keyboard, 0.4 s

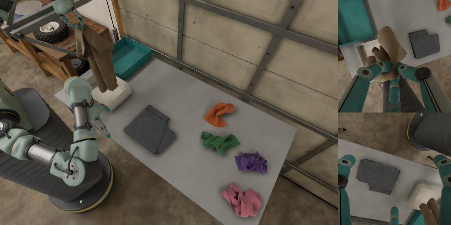R -324 742 444, 0 100 0, -66 0 75, 142, tips 0 -82 147, 71 41 147, -71 41 147. L -440 540 895, 35 93 10, 87 -29 -39, 4, tips 0 7 147, 9 -7 148, -9 -5 148. Base. Camera 1959, 0 83 56, 100 0 0

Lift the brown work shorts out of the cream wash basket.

L> d3 r45 s8 i1 e5 l6 z46
